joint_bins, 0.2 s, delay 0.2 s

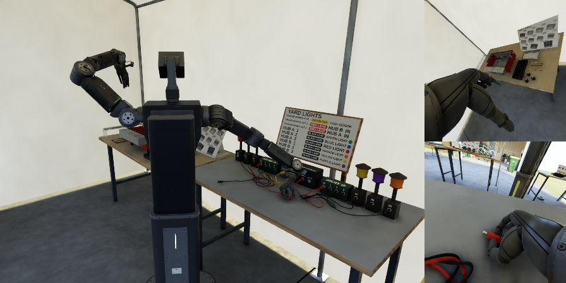R joints 49 45 143 45 56 80 -10, 50 -619 823, -44 -16 -88, -33 94 0, 3, tips 15 27 90, 16 48 92, 5 37 55, -8 34 50, -17 33 45. L joints -8 131 35 97 116 -70 30, 480 304 1407, 0 0 -100, -100 0 0, 81, tips 13 10 103, 18 -89 104, 3 -90 105, -11 -90 102, -24 -88 86. Torso joints 833. Base. Camera -1325 -78 1570, 96 -8 -28, -8 -100 0

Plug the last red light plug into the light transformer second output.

136 127 117 138 123 120 112 0 128 128 128 128 128 128 128 128 128 128 128 128 128 128 128 128 128 128 128 128 128 128 255 128 128 128 128 128 128 128 128 128 128 128 128 128 128 128 128 128 128 128
